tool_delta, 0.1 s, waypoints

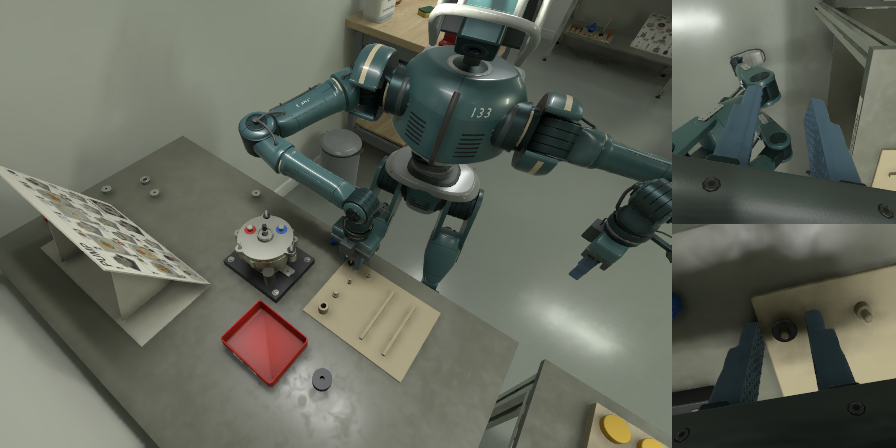R 86 751 494, -1 100 -1, 81 0 -59, 32. L 558 596 393, 0 100 1, -77 1 -64, 32. Base. Camera 777, 5 77 63, 100 -6 0

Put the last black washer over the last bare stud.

R500500502500501500500 L501499500 B500500500
